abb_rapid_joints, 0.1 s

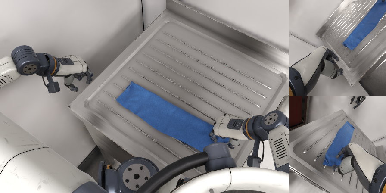R joints 82 117 -107 99 129 -59 -90, 223 -443 33, -2 -3 -100, 61 79 -3, 15, tips 15 26 125, 15 68 126, 7 44 74, -10 40 66, -22 39 60. L joints 78 29 -81 97 76 -58 8, 457 -28 106, -1 1 -100, -50 87 1, 17, tips 15 -24 124, 15 -69 125, 7 -44 75, -10 -40 66, -21 -39 59. Torso joints 626. Camera -58 -207 846, 51 -2 -86, -13 -99 -5
T_ROB_R: MoveAbsJ [82.2,116.6,-107.3,98.6,129.1,-59.0,-89.6], vmax, fine, tool0;
T_ROB_R: g_MoveTo 15.1;
T_ROB_R: Set_thumb [14.7,25.6,124.7];
T_ROB_R: Set_index [15.1,67.8,125.5];
T_ROB_R: Set_middle [6.6,43.6,74.1];
T_ROB_R: Set_ring [-9.8,40.1,65.9];
T_ROB_R: Set_little [-21.7,39.0,59.6];
T_ROB_L: MoveAbsJ [78.5,29.2,-81.1,97.4,75.9,-58.2,8.0], vmax, fine, tool0;
T_ROB_L: g_MoveTo 17.4;
T_ROB_L: Set_thumb [14.6,-24.1,124.4];
T_ROB_L: Set_index [14.9,-69.4,125.0];
T_ROB_L: Set_middle [6.6,-43.7,74.6];
T_ROB_L: Set_ring [-9.7,-40.3,65.7];
T_ROB_L: Set_little [-21.1,-39.4,59.4];
Set_torso [626.2];

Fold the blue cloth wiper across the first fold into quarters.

T_ROB_R: MoveAbsJ [82.3,115.1,-108.1,98.3,129.1,-58.9,-90.6], vmax, fine, tool0;
T_ROB_R: Set_thumb [14.2,25.9,124.9];
T_ROB_R: Set_index [14.7,67.9,125.4];
T_ROB_R: Set_middle [6.5,43.7,74.1];
T_ROB_R: Set_ring [-9.8,40.3,66.1];
T_ROB_R: Set_little [-21.5,39.0,59.7];
T_ROB_L: MoveAbsJ [78.4,29.2,-81.1,97.4,75.9,-58.2,7.9], vmax, fine, tool0;
T_ROB_L: g_MoveTo 17.6;
T_ROB_L: Set_thumb [15.3,-24.7,124.5];
T_ROB_L: Set_index [14.7,-69.6,124.9];
T_ROB_L: Set_middle [6.5,-43.7,73.8];
T_ROB_L: Set_ring [-9.8,-40.3,65.5];
T_ROB_L: Set_little [-21.6,-39.4,59.5];
